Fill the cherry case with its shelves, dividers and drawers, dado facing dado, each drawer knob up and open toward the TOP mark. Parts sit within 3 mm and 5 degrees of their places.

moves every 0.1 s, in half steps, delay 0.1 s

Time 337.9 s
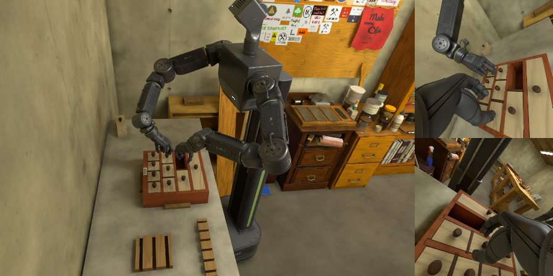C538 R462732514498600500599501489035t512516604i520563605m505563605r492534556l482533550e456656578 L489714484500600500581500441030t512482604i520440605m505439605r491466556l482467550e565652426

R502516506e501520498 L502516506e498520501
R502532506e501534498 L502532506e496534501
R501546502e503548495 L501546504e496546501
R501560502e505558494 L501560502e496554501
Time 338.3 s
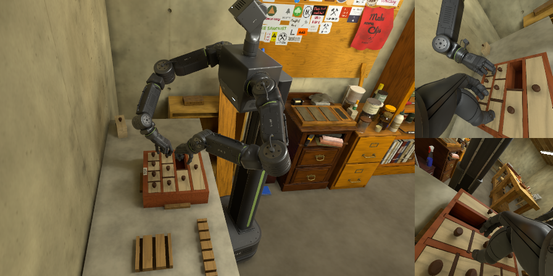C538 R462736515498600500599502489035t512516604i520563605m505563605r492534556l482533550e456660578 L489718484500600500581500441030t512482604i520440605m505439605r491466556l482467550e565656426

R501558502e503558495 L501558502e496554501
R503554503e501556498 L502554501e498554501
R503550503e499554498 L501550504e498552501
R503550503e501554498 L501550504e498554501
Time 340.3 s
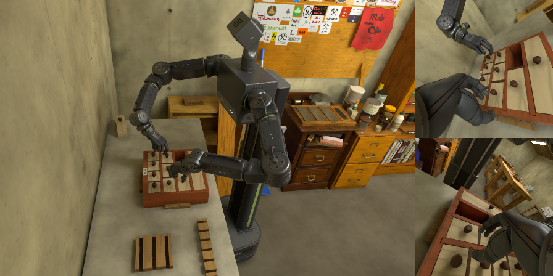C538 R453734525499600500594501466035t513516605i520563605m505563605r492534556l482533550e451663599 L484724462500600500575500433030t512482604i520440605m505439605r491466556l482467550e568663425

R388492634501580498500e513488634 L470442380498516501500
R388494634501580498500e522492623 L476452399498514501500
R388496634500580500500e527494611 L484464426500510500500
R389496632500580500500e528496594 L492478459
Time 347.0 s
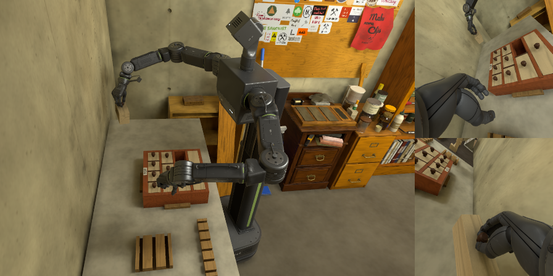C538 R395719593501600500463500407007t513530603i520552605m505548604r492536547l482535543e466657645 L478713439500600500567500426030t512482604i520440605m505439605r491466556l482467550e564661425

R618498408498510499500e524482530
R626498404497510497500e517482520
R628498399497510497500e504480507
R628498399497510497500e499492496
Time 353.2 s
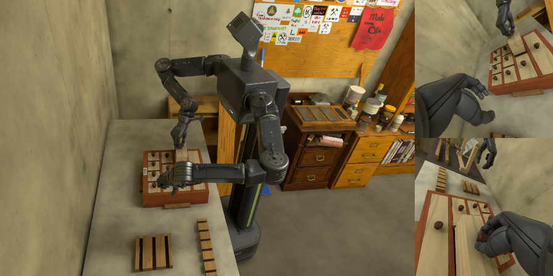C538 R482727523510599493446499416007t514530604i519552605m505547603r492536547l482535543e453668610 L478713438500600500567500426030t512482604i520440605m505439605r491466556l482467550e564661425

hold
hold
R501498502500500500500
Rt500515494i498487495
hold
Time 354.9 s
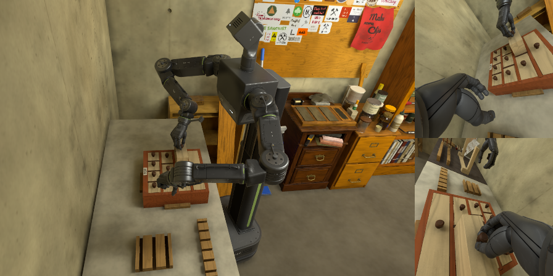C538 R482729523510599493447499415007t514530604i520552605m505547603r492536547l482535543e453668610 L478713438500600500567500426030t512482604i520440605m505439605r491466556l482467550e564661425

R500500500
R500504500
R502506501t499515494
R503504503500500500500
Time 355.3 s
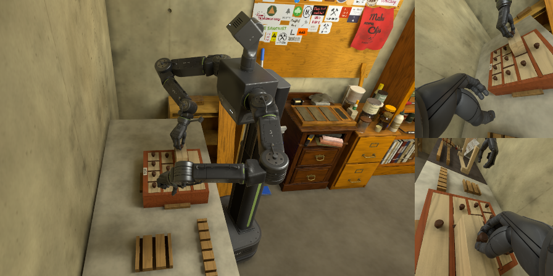C538 R482729523510599493447499415007t514530604i520552605m505547603r492536547l482535543e453668610 L478713439500600500567500426030t512482604i520440605m505439605r491466556l482467550e564661425

hold
R501500504
hold
hold
R501508502500502500500
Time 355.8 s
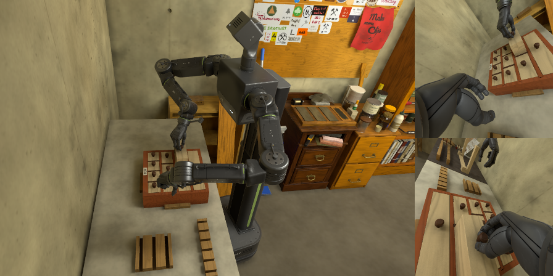C538 R482730523510599493447500415007t514530604i520551605m505547603r492536547l482535543e453669610 L478713439500600500567500426030t512482604i520440605m505439605r491466556l482467550e564661425

R502520501501504502500
R502536501
R501548502
R501554504
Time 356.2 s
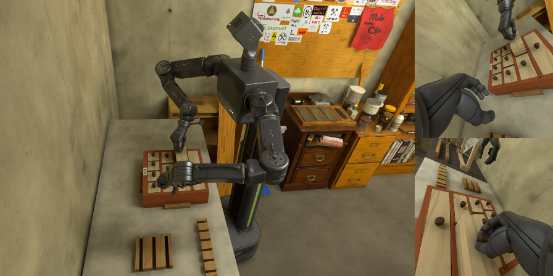C538 R482734523510599493445500416007t513530604i520551605m505547603r492536547l482535543e454671609 L478713438500600500567500426030t512482604i520440605m505439605r491466556l482467550e564661425

R501556504e510532499
R501552504e510528497
R501546502t499511496i499490496m500496498e507524496
R502536501t500504499i500497499m500499499e508522498
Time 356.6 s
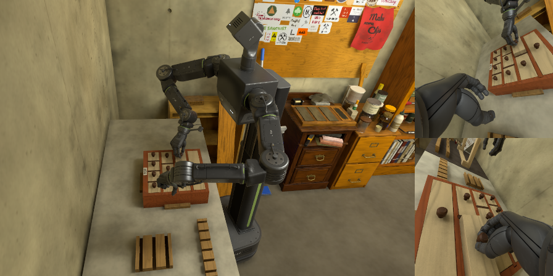C538 R482744523509599493445500416007t514530604i520551605m505547603r492536547l482535543e455677609 L478713439500600500567500426030t512482604i520440605m505439605r491466556l482467550e564661425

R501524502t500499500i500501500m500501500e506514498
R501514504t500499500i499502500m500502500e502508501
Rt500498500i499502500m500502500e500502500
Rt500497500i499502500m500503500
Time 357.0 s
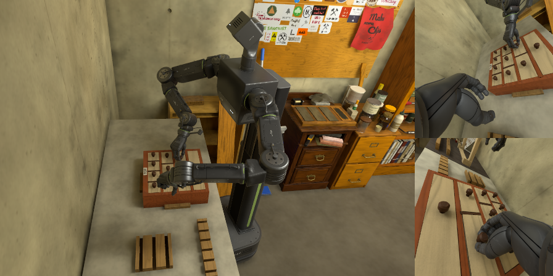C538 R482747523509599493445499416009t514529603i520553605m505548603r492536547l482535543e456680609 L478713439500600500567500426030t512482604i520440605m505439605r491466556l482467550e564661425

Rt500492501i500506501m500508501r500499501l500500501
Rt499485501i500512500m501515501r500499504l500499503
Rt499483501i500514501m501517502r500499503
Rt499484501i500512500m501515502r500498503l501499504
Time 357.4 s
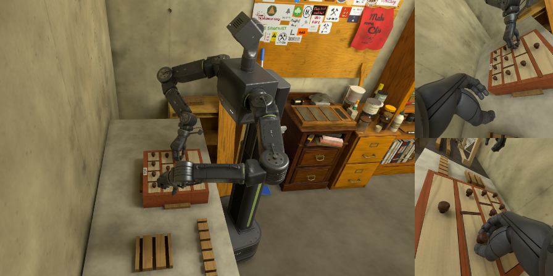C538 R482747523509599493445499416023t513523604i520560605m505557604r492535550l482534545e456680609 L478713439500600500567500426030t512482604i520440605m505439605r491466556l482467550e564661425

Rt499487501i500504500m501511502r500498503l501499503
R501488504t499490500i500498500m500509502l501499503
R501460504t500499500i500499500m500506501r500501504l500500502
R501428504t501514499i500496500m500496500r500501501
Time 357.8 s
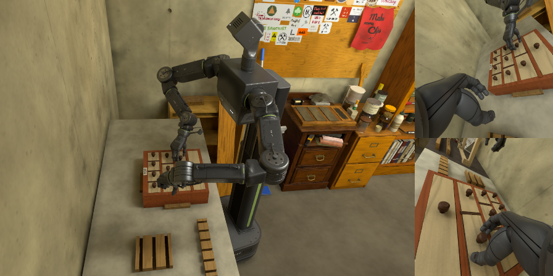C538 R482745523509599493445499416046t512509604i520566605m506570605r492533554l482533549e456679609 L478713439500600500567500426030t512482604i520440605m505439605r491466556l482467550e564662425

R503402503t502525496i500493499m499488498r500501499l500500498e482440503
R503390503t500501500i500498500m500499500r500500501l500500501e482432501
R502386501t500495501m500501501l500500501e481424499
R502394501500500500500t499490502i500501501m500501501e484428501
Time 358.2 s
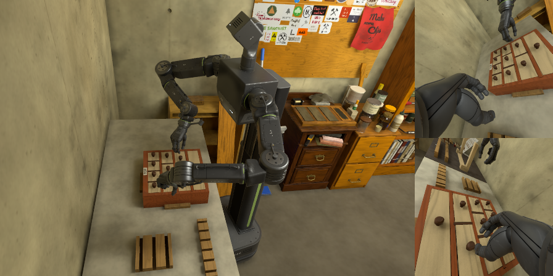C538 R482731523509599493445499416027t513523603i520562605m505563605r492534554l482533549e454672609 L478713439500600500567500426030t512482604i520440605m505439605r491466556l482467550e564661425

R502408501
R503434503t500498500i500499500
R503462503
hold
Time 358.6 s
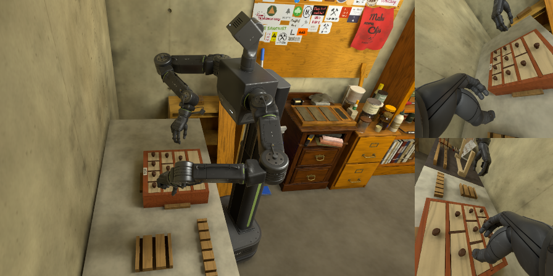C538 R482716523509599493445499417034t513517604i520562606m505563605r492534556l482533550e452661609 L478713438500600500567500426030t512482604i520440605m505439605r491466556l482467550e564661425

hold
hold
hold
hold
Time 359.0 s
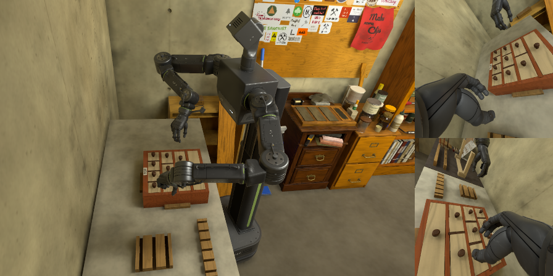C538 R482715523509599493445499416034t513516604i520562605m505563605r492534556l482533550e451660609 L478713439500600500567500426030t512482604i520440605m505439605r491466556l482467550e564661425

hold
hold
hold
hold
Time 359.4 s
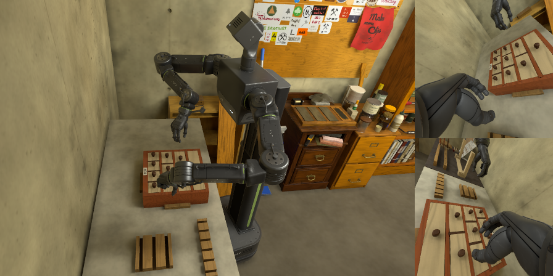C538 R482715523509599493445499416034t513516604i520562605m505563605r492534556l482533550e451660609 L478713439500600500567500426030t512482604i520440605m505439605r491466556l482467550e564661425

hold
hold
hold
hold
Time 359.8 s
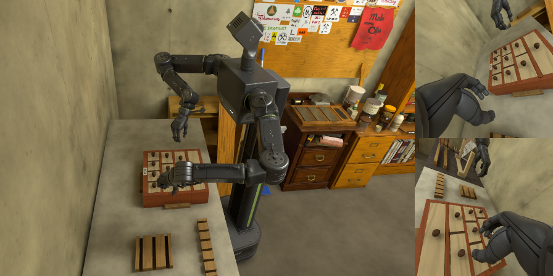C538 R482715523509599493445499416034t513516604i520562605m505563605r492534556l482533550e451660609 L478713439500600500567500426030t512482604i520440605m505439605r491466556l482467550e564661425

done
